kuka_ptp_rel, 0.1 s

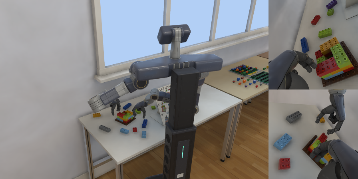R joints -19 10 -52 101 -8 -73 25, 266 154 897, 0 0 -100, 67 75 0, 57, tips 15 11 125, 24 83 126, 7 83 126, -10 40 66, -21 39 59. L joints 90 66 -114 93 92 -41 -49, 407 312 876, 0 -1 -100, -71 70 -1, 55, tips 15 -13 124, 24 -84 126, 7 -83 127, -10 -40 66, -22 -39 60. Torso joints 674. Base. Camera -1215 609 1917, 86 -24 -46, -28 -96 -1

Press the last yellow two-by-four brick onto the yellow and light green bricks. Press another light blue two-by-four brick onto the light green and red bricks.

R: PTP_REL {A1 0.39, A2 -3.59, A3 -0.62, A4 -0.24, A5 -0.50, A6 3.20, A7 -3.78}
R: GRIP(53.5)
R: SET_index({index_x -1.0, index_y 1.5, index_z 0.0})
R: SET_middle({middle_x 0.0, middle_y 0.9, middle_z 0.0})
L: PTP_REL {A1 -1.97, A2 -0.31, A3 0.88, A4 -3.74, A5 -2.23, A6 2.25, A7 6.28}
L: GRIP(53.2)
